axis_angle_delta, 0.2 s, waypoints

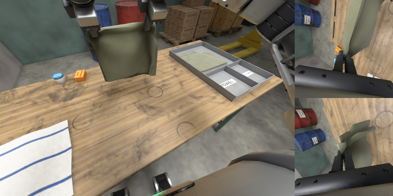R 589 -168 330, 60 4 -80, -79 -5 -61, 7. L 575 27 331, 60 4 -80, -80 -6 -60, 7. Base. Head -17 49. Camera 115 -23 466, 63 -20 -75, -30 -95 0

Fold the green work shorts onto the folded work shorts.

right position: 0.0 0.0 0.1; rotation: 0.07 -0.65 -0.76 0.1; gripper: 0.7
left position: 0.0 0.0 0.0; rotation: 0.79 -0.61 -0.05 0.1; gripper: 0.7
base: 0.0 0.0 0.0
